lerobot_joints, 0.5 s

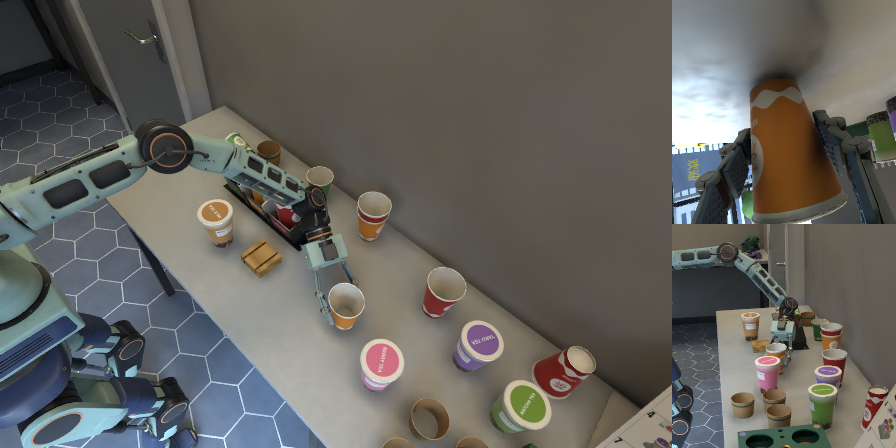R joints 6 78 -25 61 -38 59 -57, 535 -416 55, -31 -77 -55, 93 -37 0, 65. Torso joints 405. Base. Camera 175 -659 915, 49 40 -78, 69 -72 6
{"j1.pos": 6.1, "j2.pos": 78.0, "j3.pos": -24.7, "j4.pos": 60.8, "j5.pos": -37.9, "j6.pos": 58.8, "j7.pos": -56.7, "grip.pos": 47, "t1.pos": 405.3, "forward.pos": 0.0, "left.pos": 0.0, "turn_left.pos": 0.0}

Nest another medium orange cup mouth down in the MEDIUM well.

{"j1.pos": 12.9, "j2.pos": 63.3, "j3.pos": -16.6, "j4.pos": 73.7, "j5.pos": -31.9, "j6.pos": 48.8, "j7.pos": -64.4, "grip.pos": 47, "t1.pos": 405.3, "forward.pos": -0.1, "left.pos": 0.1, "turn_left.pos": 0.0}
